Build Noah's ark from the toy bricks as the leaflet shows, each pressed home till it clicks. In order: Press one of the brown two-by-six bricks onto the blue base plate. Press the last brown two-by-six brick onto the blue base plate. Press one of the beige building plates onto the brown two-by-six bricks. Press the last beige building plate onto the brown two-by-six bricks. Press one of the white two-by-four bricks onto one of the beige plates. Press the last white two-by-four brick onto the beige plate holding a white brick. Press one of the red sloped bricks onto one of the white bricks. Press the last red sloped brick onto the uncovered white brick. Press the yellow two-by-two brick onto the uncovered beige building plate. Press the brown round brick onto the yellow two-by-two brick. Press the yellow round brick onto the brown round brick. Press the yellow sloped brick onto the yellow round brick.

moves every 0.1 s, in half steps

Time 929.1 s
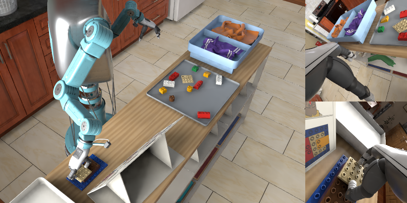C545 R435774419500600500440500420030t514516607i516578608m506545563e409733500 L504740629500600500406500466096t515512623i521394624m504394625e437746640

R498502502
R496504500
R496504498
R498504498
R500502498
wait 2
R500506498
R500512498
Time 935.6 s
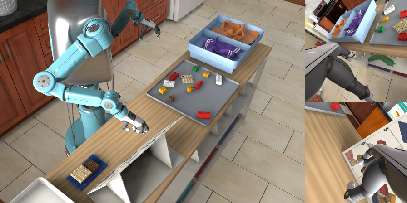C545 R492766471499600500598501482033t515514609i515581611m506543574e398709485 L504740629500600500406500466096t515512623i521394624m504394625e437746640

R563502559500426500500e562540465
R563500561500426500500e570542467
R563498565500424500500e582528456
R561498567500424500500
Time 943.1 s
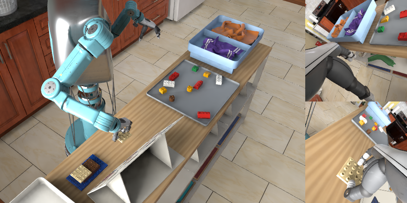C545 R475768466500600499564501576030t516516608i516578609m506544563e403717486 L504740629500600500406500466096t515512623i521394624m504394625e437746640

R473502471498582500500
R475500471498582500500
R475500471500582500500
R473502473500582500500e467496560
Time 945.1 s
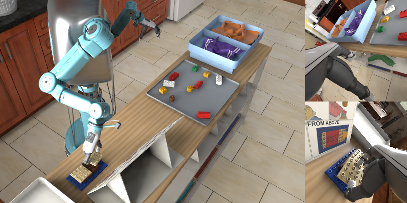C545 R446769435501600501452501412030t515516608i516577608m506545563e397721499 L504740629500600500406500466096t515512623i521394624m504394625e437746640

R489500487500524500500
hold
hold
R500500502500500502500
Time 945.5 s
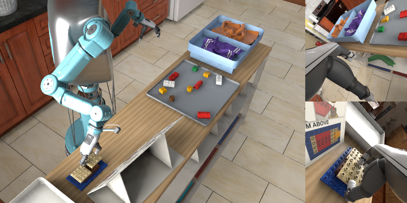C545 R444769433501600501443501418030t515516608i516577608m506545563e399722497 L504740629500600500406500466096t515512623i521394624m504394625e437746640

hold
R500500500
hold
R502506496498502498500
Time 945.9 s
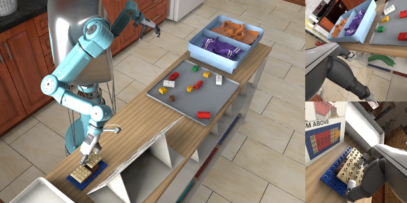C545 R444769433500600501442501418030t515516608i516577608m506545563e399722497 L504740629500600500406500466096t515512623i521394624m504394625e437746640

R504514492496502496500
R504518494496502496500
R500518496498502498500
R498514496
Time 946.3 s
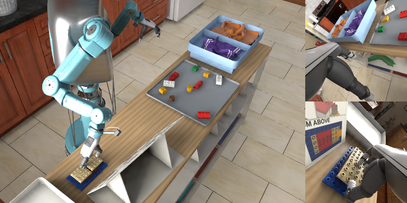C545 R445773432502600499441500419030t515516608i516577608m506545563e400724498 L504740629500600500406500466096t515512623i521394624m504394625e437746640

R498510494
R498506496
R498506498
R498504498
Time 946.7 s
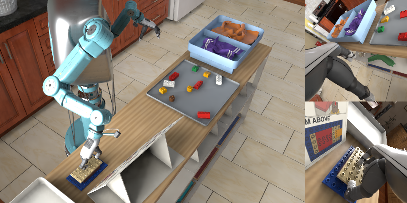C545 R444774431502600498441500419030t515516608i516577608m506545563e400724498 L504740629500600500406500466096t515512623i521394624m504394625e437746640

hold
R498504498
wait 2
R498504502
R496504504
R496504502
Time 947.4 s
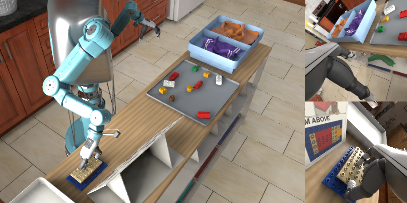C545 R444774431502600498441500419031t515516608i516577608m506545563e400724498 L504740629500600500406500466096t515512623i521394624m504394625e437746640

hold
R500502498
R500502496
R502502498
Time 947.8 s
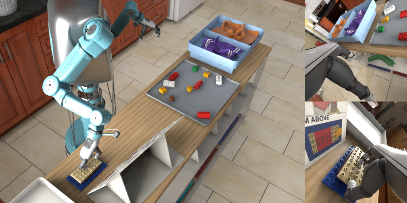C545 R444774431502600498441500419031t515516608i516577608m506545563e400724498 L504740630500600500406500466096t515512623i521394624m504394625e437746640

hold
R502502504
hold
R500502502
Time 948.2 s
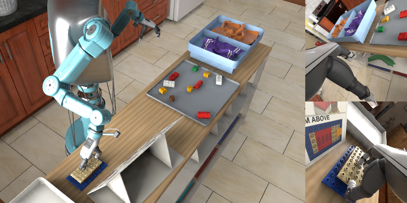C545 R444774431502600498441500419031t515516608i516577608m506545563e400724498 L504740629500600500406500466096t515512623i521394624m504394625e437746640

R498502500
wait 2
R498506500
R498510500
R498516500502502498500
R496524500506502496500
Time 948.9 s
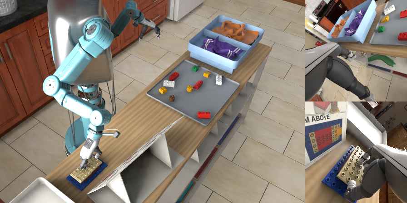C545 R444775431503600498441501419031t515516607i516577607m506545563e400724498 L504740630500600500406500466096t515512623i521394624m504394625e437746640

R496530500510500494500
R496536500512500493500
R496540502512500493500
R494542502510500494500
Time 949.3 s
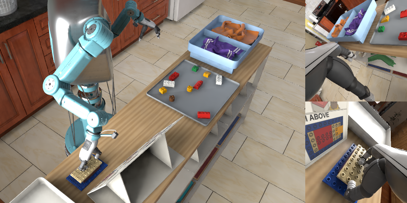C545 R444776431508600503442507419031t515515607i517576605m506545563e400724499 L504741630500600500406500466096t515512623i521394624m504394625e437746640

R494544502
R496544504510502500500
R496544504510502500500
hold
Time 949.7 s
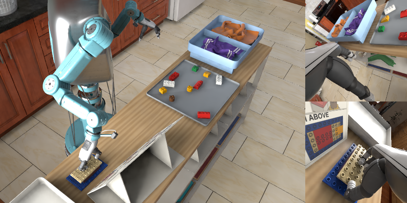C545 R444776431508600503441507419031t515515607i517576604m506545563e400724499 L504741630500600500406500466096t515512623i521394624m504394625e437746640

hold
R494546504510502496500
R494548504512500493500
R494550504512500491500
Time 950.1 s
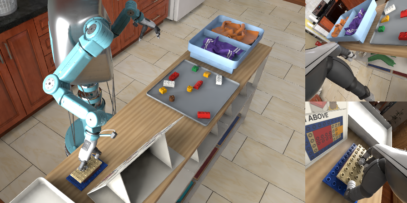C545 R444776431510599503442508419031t516514607i517576604m506545563e400724499 L504741630500600500406500466096t515512623i521394624m504394625e437746640

R494550504514502491500t501507499i500497503
R500506494500500500500
hold
hold
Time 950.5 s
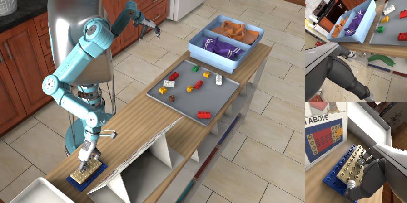C545 R444776430509600501442506419031t516515608i516576606m506545563e399724500 L504740629500600500406500466096t515512623i521394624m504394625e437746640

hold
hold
R500508502502502504500
R502508504498502510500
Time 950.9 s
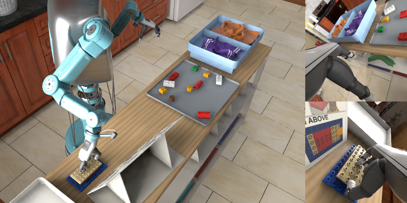C545 R444776430508600501442505419030t516516608i517577606m506545563e400724499 L504740630500600500406500466096t515512623i521394624m504394625e437746640

R502508506498502510500
R500508506498502506500
hold
hold
